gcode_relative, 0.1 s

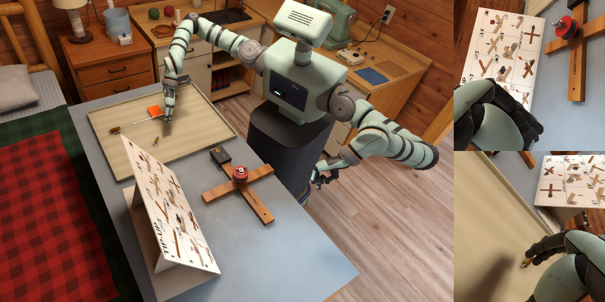R 512 -316 71, 23 -16 -96, 64 77 2, 69, tips 12 -2 104, 20 80 105, 6 80 106. L 469 365 205, 26 22 -94, -64 77 0, 0, tips 18 -37 67, 15 -40 105, 5 -36 63. Base. Camera 1070 494 913, -52 -43 -74, -69 72 7

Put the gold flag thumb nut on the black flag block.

T1 G91 G1 X-9.6 Y-15.8 Z0.4 A0.1 B0.7 C-6.8 S69.9
